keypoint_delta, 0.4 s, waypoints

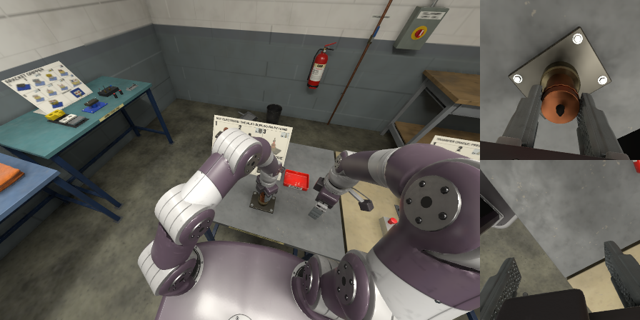R 283 537 252, 0 100 1, 62 -1 78, 94. L 115 690 367, 0 100 0, 48 0 -87, 39. Base. Camera 771, 0 76 65, 100 0 0

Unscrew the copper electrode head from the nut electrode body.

R500500500501500499501500498 L500500500506500487493500512 B501500500
